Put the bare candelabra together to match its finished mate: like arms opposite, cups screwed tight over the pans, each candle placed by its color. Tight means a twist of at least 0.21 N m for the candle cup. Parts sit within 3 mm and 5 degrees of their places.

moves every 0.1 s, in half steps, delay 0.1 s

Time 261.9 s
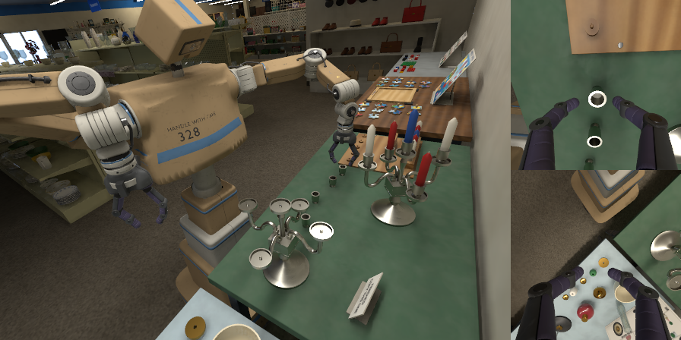C531 R423593359501600500599500513036t500473646i500526646e370513351 L577644483500600500583500444050t500534646i500467647e553547524

hold
hold
L499500499
L499502499t500499499i500502499
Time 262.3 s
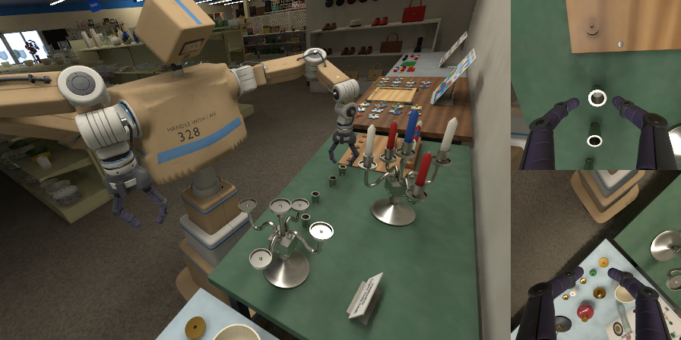C531 R423593359501600500599500513036t500473646i500526646e370513351 L577644483500600500583500444050t500534646i500467647e553547524

L497508497t500495499i500508498
L497514497t500497500i500504500
L499520499t500497500i500505499
L499522499i500500501
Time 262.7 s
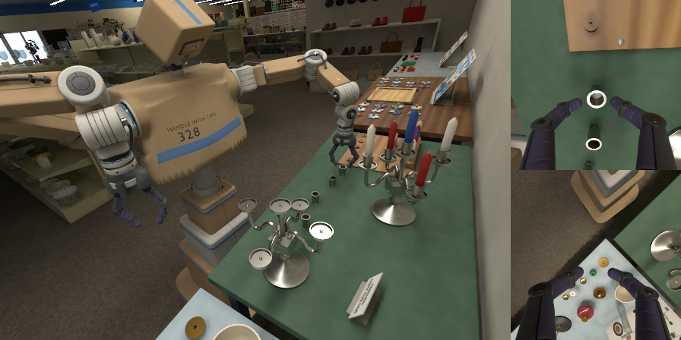C531 R423593359501600500599499513036t500473646i500526646e370513351 L577647482500600500583500444042t500530646i500471646e553548523

L499520499t500497499i500505499
L500516500t500501500i500499500
L499510501t500497500i500505499
L499504501t500500501i500498501
